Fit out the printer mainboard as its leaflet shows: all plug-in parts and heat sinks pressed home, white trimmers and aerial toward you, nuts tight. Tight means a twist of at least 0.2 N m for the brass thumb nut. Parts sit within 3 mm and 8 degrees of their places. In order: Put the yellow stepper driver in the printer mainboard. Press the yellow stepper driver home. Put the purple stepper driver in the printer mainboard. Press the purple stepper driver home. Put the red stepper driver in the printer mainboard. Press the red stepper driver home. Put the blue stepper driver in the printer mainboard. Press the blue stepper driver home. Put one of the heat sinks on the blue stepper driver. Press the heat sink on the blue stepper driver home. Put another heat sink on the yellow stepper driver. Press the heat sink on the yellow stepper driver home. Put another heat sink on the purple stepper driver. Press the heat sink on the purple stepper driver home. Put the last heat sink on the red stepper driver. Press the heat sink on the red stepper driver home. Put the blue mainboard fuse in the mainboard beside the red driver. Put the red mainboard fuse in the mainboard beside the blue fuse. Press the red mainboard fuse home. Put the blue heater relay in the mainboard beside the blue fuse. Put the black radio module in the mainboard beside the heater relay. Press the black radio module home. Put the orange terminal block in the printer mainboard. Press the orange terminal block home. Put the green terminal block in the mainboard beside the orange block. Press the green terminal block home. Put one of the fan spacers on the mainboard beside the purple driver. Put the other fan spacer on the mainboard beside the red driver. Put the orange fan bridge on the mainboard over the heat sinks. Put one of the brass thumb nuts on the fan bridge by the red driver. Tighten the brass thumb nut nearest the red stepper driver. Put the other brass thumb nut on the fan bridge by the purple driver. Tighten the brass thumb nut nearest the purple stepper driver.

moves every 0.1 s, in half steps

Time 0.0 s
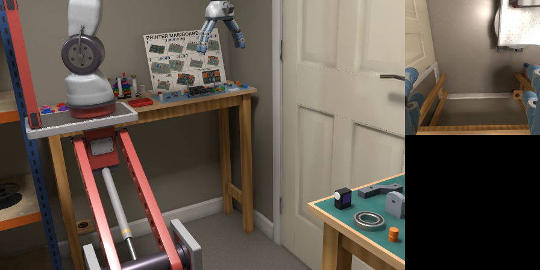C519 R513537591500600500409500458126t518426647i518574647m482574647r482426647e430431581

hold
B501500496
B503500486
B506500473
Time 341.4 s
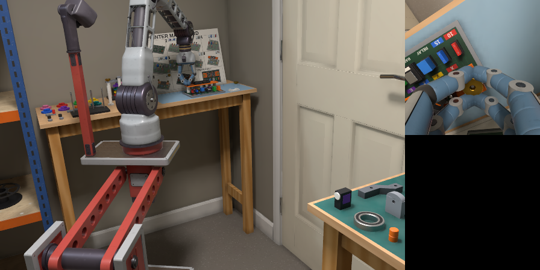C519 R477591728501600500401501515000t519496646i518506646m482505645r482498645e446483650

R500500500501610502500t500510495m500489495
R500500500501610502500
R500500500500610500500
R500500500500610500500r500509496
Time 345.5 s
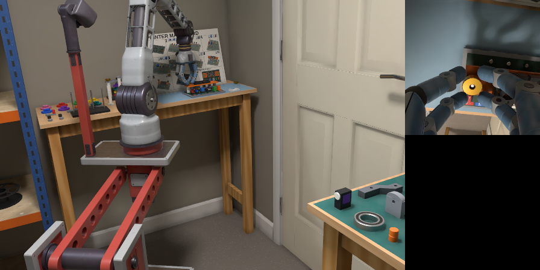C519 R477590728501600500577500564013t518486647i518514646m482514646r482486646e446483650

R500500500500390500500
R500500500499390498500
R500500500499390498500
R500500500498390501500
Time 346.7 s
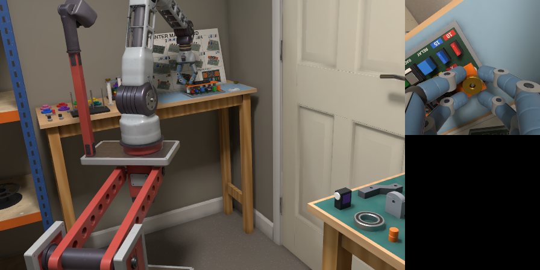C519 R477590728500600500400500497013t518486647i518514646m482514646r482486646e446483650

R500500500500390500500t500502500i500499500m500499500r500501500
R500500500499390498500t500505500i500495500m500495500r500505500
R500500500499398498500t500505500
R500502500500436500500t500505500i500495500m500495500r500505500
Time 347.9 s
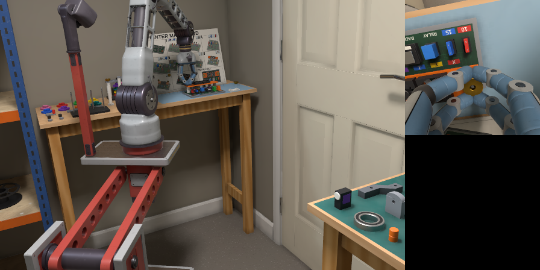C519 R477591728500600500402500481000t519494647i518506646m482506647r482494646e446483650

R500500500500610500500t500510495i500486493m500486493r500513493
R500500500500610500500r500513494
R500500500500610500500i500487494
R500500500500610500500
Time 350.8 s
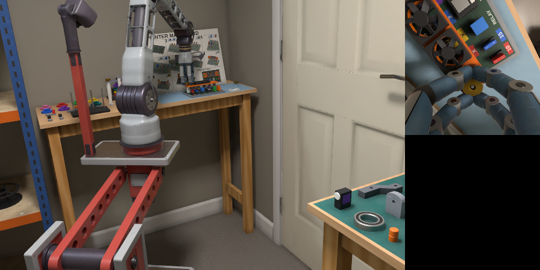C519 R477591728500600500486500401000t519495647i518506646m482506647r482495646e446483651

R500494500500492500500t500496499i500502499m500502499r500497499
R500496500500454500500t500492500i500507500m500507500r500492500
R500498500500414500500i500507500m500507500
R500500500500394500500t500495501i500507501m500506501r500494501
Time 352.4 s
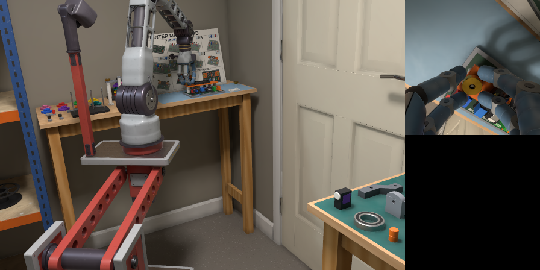C519 R477590728501600500536500593013t519486647i518514646m482514647r482486647e446483650

R500500500498390501500
R500500500498390501500
R500500500500390500500
R500500500500388500500
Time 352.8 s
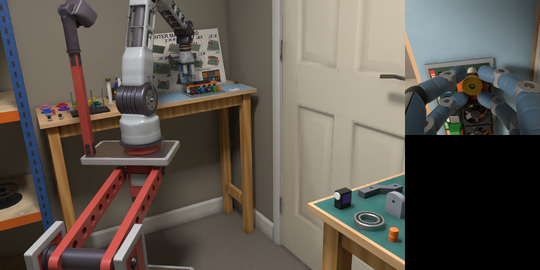C519 R477590728500600500456500590013t519486647i518514646m482514647r482486647e446483650

R500500500499390498500
R500500500499390498500
R500500500500390500500
R500500500500390500500
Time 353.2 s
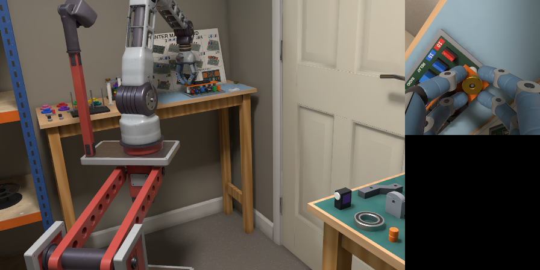C519 R477590728500600500404500528013t519486647i518514646m482514647r482486647e446483650

R500500500500390500500
R500500500500390500500
R500500500499390498500t500503500i500499500m500498500r500502500
R500500500499390498500t500506500i500496500m500494500r500505500
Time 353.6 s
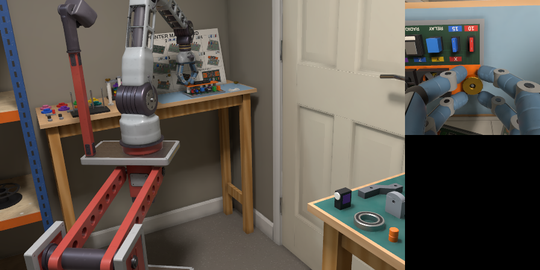C519 R477590728501600500414500449011t519487647i518514646m482513647r482486647e446483650

R500500500500398500500
R500502500500436500500t500506500i500496501m500494500r500505500
R500502500500476500500t500505500i500496501m500494500r500505500
R500504500i500495500r500505500
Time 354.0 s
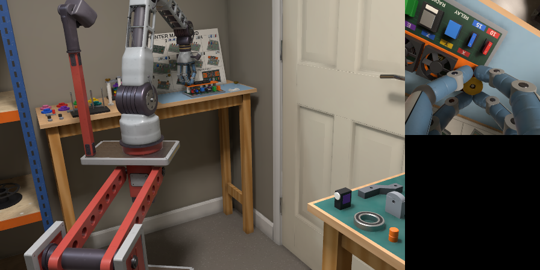C519 R477590728500600500441500419000t519494647i518509647m482507648r482492647e446483650

R500504500500508500500m500498499r500502500
R500504500500546500500t499505497i500494497m500493496r500506497
R500502500500588500500t499508496i500489495m500488494r500510495
R500500500500606500500
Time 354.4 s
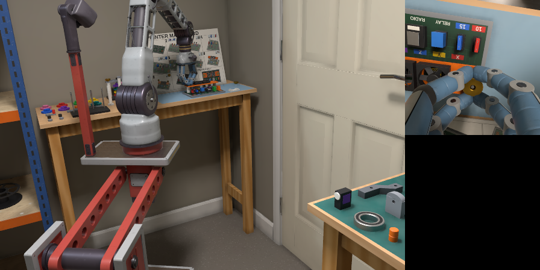C519 R477591728501600500412500452000t519495647i518507646m482506647r482494646e446483651

R500500500500610500500m500488495r500510496
R500500500501610502500t500509496i500489495m500487494r500511495
R500500500501610502500t500510495i500487494m500485493r500512494
R500500500500610500500r500513494
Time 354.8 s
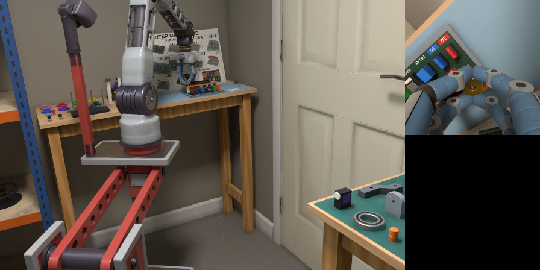C519 R477591728500600500405500532000t519497646i518504645m482504646r482495646e446483651

R500500500500612500500t500510495
R500500500500612500500
R500500500500610500500
R500500500500610500500
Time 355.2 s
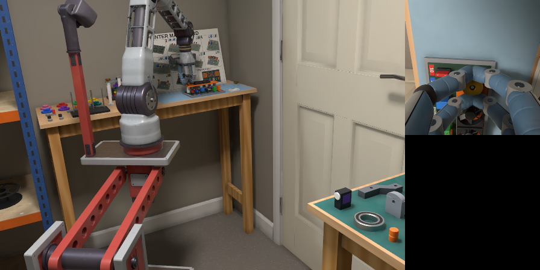C519 R477591728501600499460501592000t519497646i518504645m482503646r482496646e446483651

R500498500501610502500
R500498500501610502500
R500500500500610500500
R500500500500610500500
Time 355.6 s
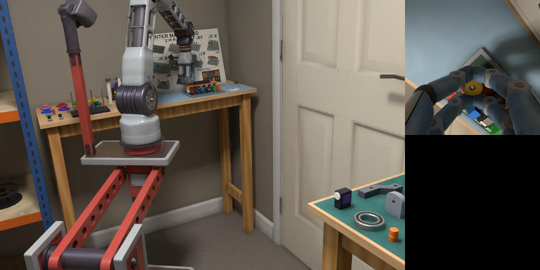C519 R477591728500600499540500592000t519497646i518504645m482503646r482496646e446484651

R500498500500610500500
R500500500502610499500
R500500500502610499500
R500498500500612500500
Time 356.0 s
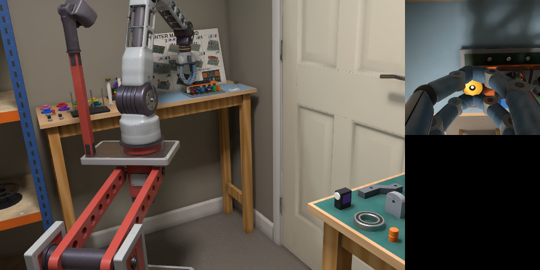C519 R477591728501600500595499533000t519497646i518504645m482503646r482496646e446483650

R501498502501612502500
R501500502501610502500
R500500500500610500500
R498498501500610500500
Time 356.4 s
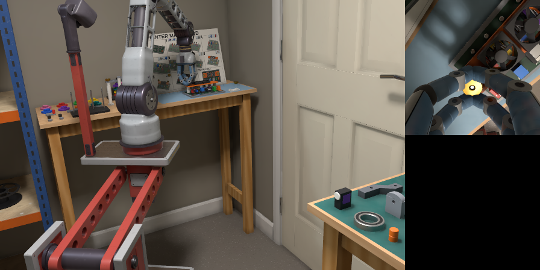C519 R477591728500600500588500452000t519497646i518504645m482504646r482496646e446483651

R498498501500610500500
R501500502500610500500
R501500502500610500500
R500498500502610499500
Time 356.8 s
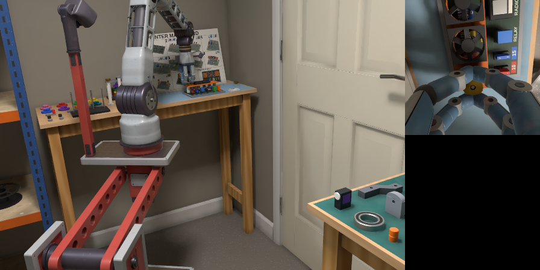C519 R477591728500600500525500403000t519497646i518504646m482504646r482496645e446484651

R500498500502604499500
R500500500500566500500
hold
hold
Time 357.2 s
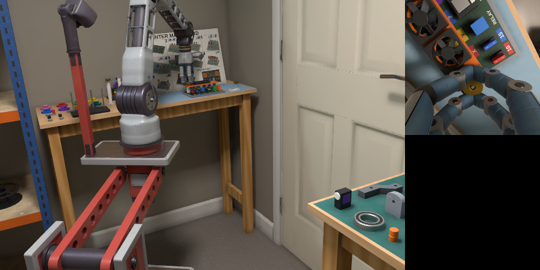C519 R477591728501600500486500401000t519497646i518504646m482504646r482496645e446483651

hold
R500496500t499506497i500491496m500489495r500509496
R500494500500492500500t499499499i500498498m500497497r500501498
R500494500500454500500t499492500i500507500m500507499r500492500
R500496500500414500500t500489501i500510501m500511500r500489501
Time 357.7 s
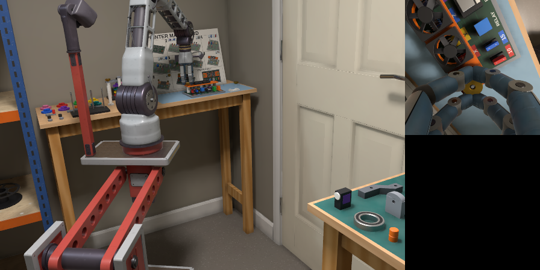C519 R477591728500600500500500400000t519495645i518506645m482504645r482495645e446483650

R500496500500394500500t500489502i500510502m500512502r500489502
R500500500500390500500t500494501i500506501m500509502r500494501
R500500500500390500500t500498500i500502500m500503501r500498500
R500502500500390500500
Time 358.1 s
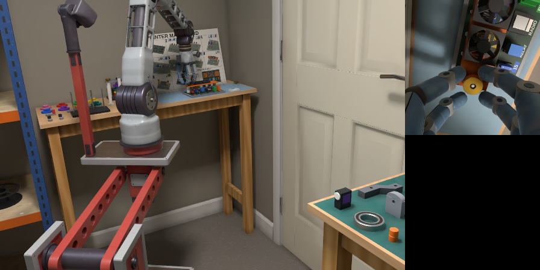C519 R477590728500600500572500431014t519485647i518515647m482516647r482485646e446483650

R500500500499390498500t500501500m500499500r500501500
R500500500499390498500
R500500500500390500500
R500500500500390500500
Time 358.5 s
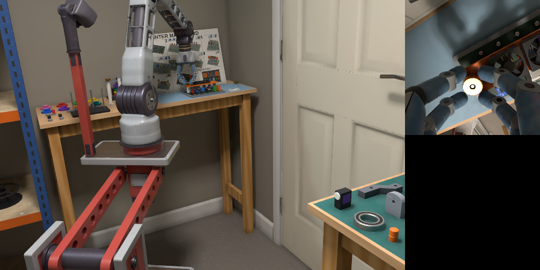C519 R477590728501600500600499506013t519486647i518515646m482515647r482486646e446483650

R500500500500390500500
R500500500500390500500
R500500500500390500500
R500500500499390498500
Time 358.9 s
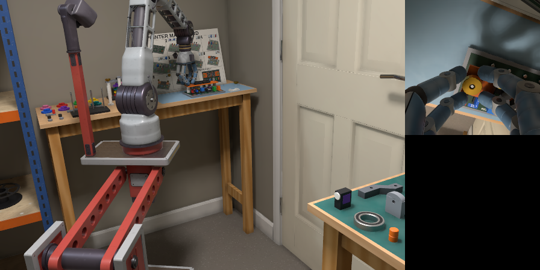C519 R477590728500600500563500578013t519486647i518515646m482515647r482486646e446483650

R500500500499390498500
R500500500498390501500
R500500500498390501500
R500500500500390500500
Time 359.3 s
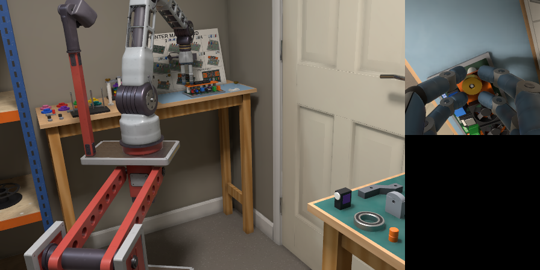C519 R477590728500600500485500599013t519486647i518515646m482515647r482486646e446483650

R500500500499390498500
R500500500499390498500
R500500500500390500500
R500500500500390500500
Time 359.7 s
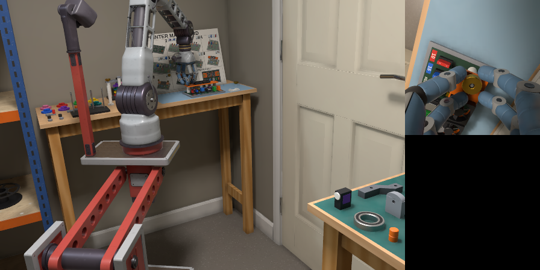C519 R477590728500600500417500556013t519486647i518515646m482515647r482486646e446483650

R500500500500390500500
R500500500500390500500
R500500500499390498500
R500500500499390498500t500502500i500499500m500498500r500501500
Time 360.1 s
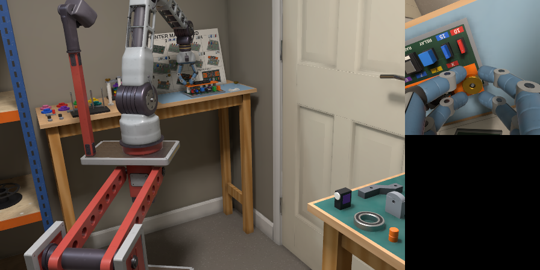C519 R477590728501600500403500477013t519486647i518515646m482515647r482486646e446483650

R500500500500390500500t500505500i500496500m500495500r500504500
R500500500500396500500t500505500m500495500r500504500
R500502500500434500500t500505500i500496500m500495500r500505500
R500504500t500505500i500495500m500495500r500505500
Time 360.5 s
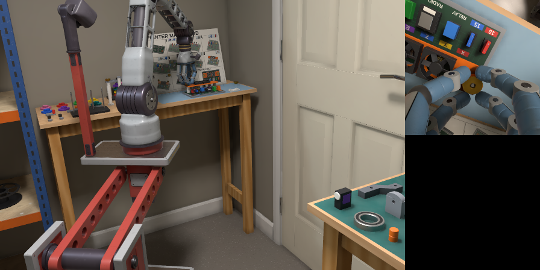C519 R477590728500600500440500420004t519491647i518511646m482510647r482490646e446483650

R500504500t500505500m500495500r500505500
R500504500500508500500i500495500m500495500r500505500
R500502500500546500500t500502499i500498499m500497499r500502499
R500502500500588500500t500506497i500492497m500492496r500507497
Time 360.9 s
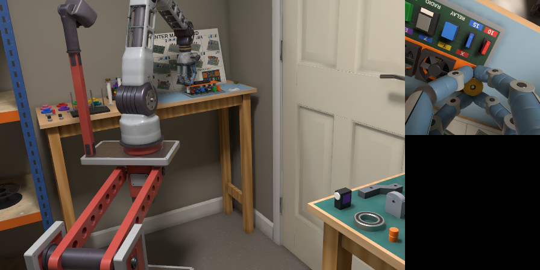C519 R477591728500600500430500429000t519494647i518508647m482507648r482493647e446483651

R500502500500606500500t500510495i500488494m500486493r500512494
R500500500500610500500t500509496i500489495m500488494r500511495
R500500500500610500500i500488495m500487494r500512495
R500500500500610500500t500510495i500487494m500486493r500513494
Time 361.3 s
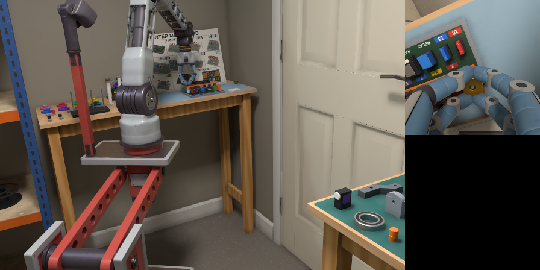C519 R477591728501600500400501502000t519495646i518507646m482506647r482494646e446483651

R500500500501610502500m500485493
R500500500501610502500r500513494
R500500500500610500500
R500500500500610500500
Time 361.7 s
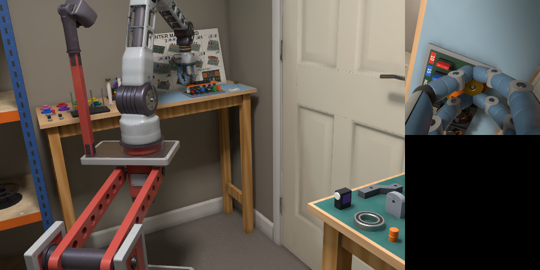C519 R477591728500600500434501575000t519496646i518507646m482506647r482494646e446484651

R500500500500612500500
R500500500500612500500
R500500500500610500500
R500498500502610499500
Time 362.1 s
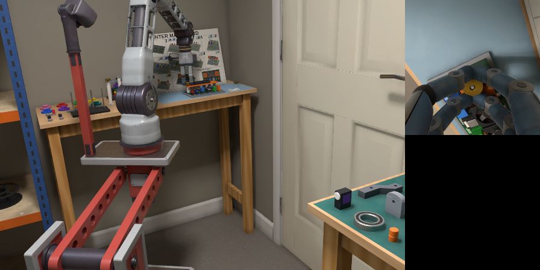C519 R477591728500600499510501599000t519496646i518507646m482506647r482494646e446484651

R500498500502610499500
R500500500501610502500
R501500502501610502500
R501500502500610500500
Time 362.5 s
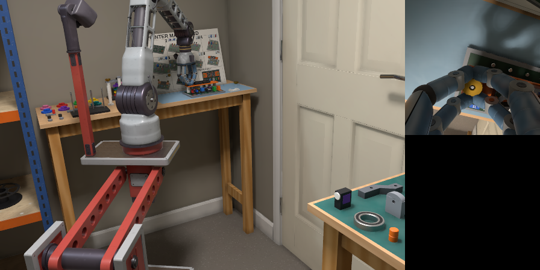C519 R477591728500600500580500560000t519495646i518507646m482505647r482494646e446484651

R500500500500610500500i500487494
R500498500500610500500
R500498500502610499500
R500500500502610499500
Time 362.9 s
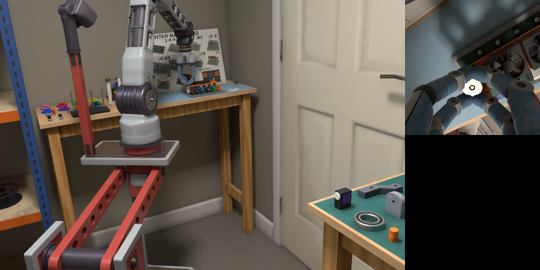C519 R477591728501600500598499482000t519496646i518507646m482506647r482494646e446483651

R500500500500612500500
R501500502501612502500
R501498502500610500500
R500498500500610500500
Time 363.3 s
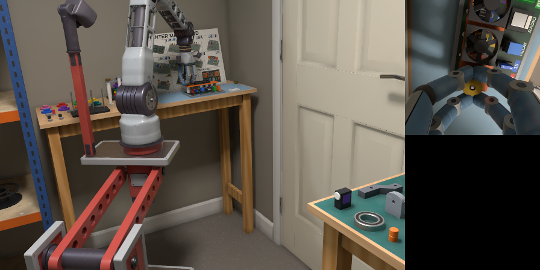C519 R477591728500600500553499415000t519496646i518507646m482506647r482494646e446484651

R500500500500610500500
R500500500500602500500
R501498502500564500500
R500498500500524500500
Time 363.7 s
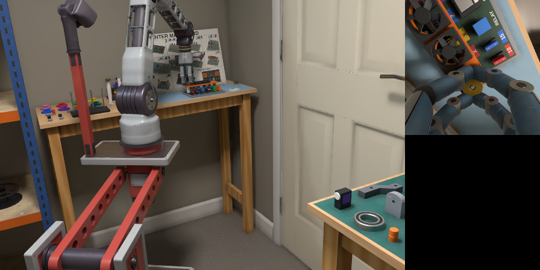C519 R477591728500600499488500401000t519496646i518507646m482506647r482494646e446484651

Rt499508496i500489495m500488494r500511495
Rt499507497i500490496m500489495r500510496
Ri500491496r500509496
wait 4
R500496500t500506497i500492496m500491496r500508496
R500492500500492500500t500500499i500498498m500498498r500502498
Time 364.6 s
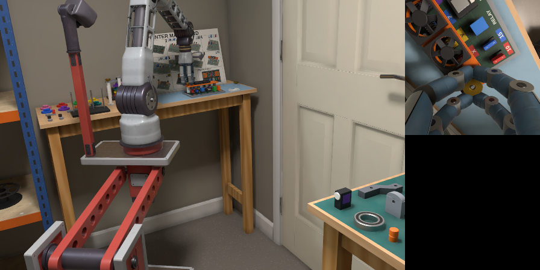C519 R477591728500600499486499401000t519495647i518507646m482506647r482494647e446484651

R500494500500454500500t500493500i500505500m500506500r500494500
R500496500500414500500t499491500i500507500m500508500r500492500
R500500500500394500500
R500500500500390500500
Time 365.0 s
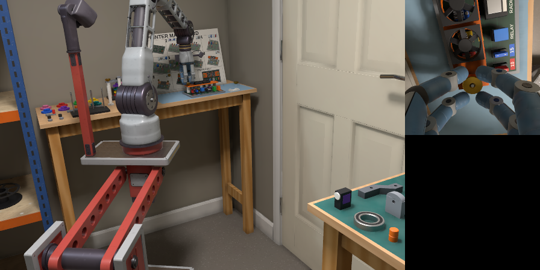C519 R477590728500600500538499408010t518487646i518513646m482512647r482487646e446483650

R500500500500390500500t500499500
R500500500500390500500
R500500500500390500500
R500500500500390500500
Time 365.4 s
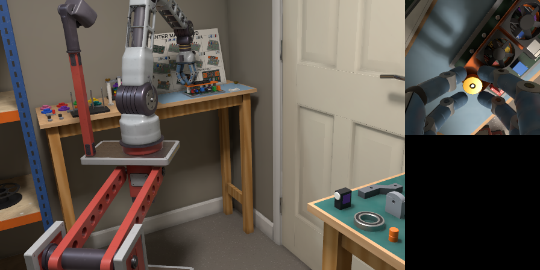C519 R477590728500600500594500466012t518486646i518514646m482514647r482486647e446483650

R500500500500390500500
R500500500500390500500
R500500500500390500500
R500500500500390500500
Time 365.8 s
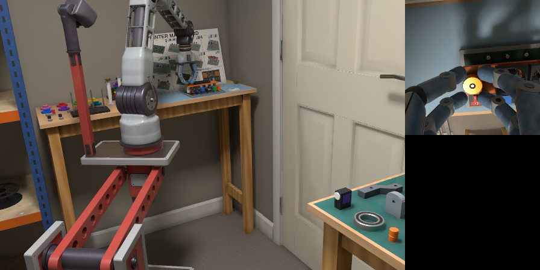C519 R477590728500600500589500546012t518486646i518514646m482514647r482486647e446483650

R500500500500390500500
R502500499499390498500
R502500499499390498500
R500500500500390500500
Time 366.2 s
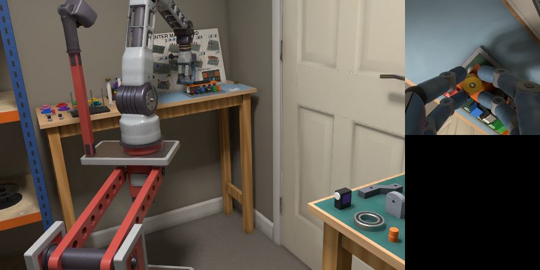C519 R477590728501600500526500596012t518486646i518514646m482514647r482486647e446483650

R500500500500390500500
R500500500500390500500
R500500500500390500500
R500500500499390498500
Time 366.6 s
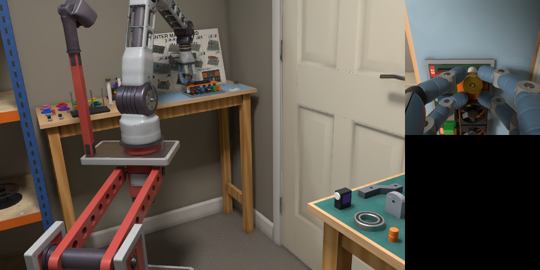C519 R477590728500600500447500585012t518486646i518514646m482514647r482486647e446483650

R500500500499390498500
R498500501499390498500
R500500500498390501500
R500500500498390501500
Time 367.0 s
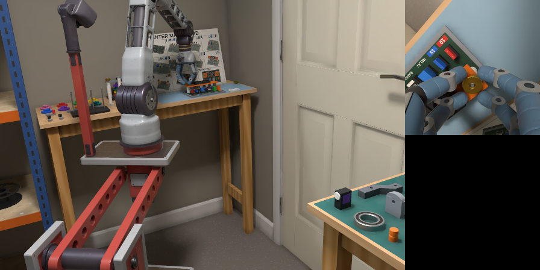C519 R477590728500600500402500518012t518486646i518514646m482514647r482486647e446483650

R500500500500390500500
R500500500500390500500t500502500i500499500m500498500r500502500
R500500500499390498500t500505500i500496500m500494500r500505500
R500502500500396500500
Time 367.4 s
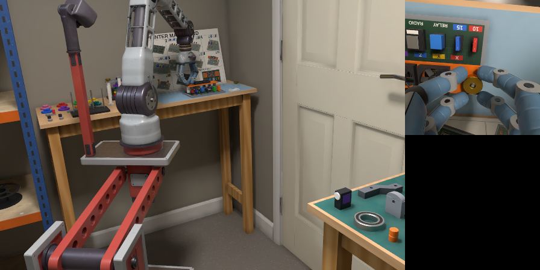C519 R477590728500600499420500440009t518488647i518513646m482512647r482487647e446483650

R500502500500434500500t500505500i500496500m500494500r500505500
R500504500t500505500i500496500m500494499r500505500
Rt500505500i500496500r500505500
R500504500500508500500i500496500
